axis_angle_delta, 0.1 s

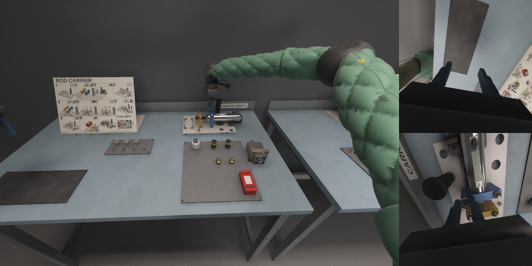R 955 -65 99, 0 0 -100, -100 -7 0, 22. L 527 638 215, 0 0 -100, 100 6 0, 62. Base. Head 0 38. Camera 148 5 540, 79 0 -62, 0 -100 0

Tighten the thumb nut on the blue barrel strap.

right position: 0.0 0.0 0.0; rotation: 0.00 0.00 -1.00 26.3; gripper: 0.0
left position: 0.0 0.0 0.0
base: 0.0 0.0 0.0
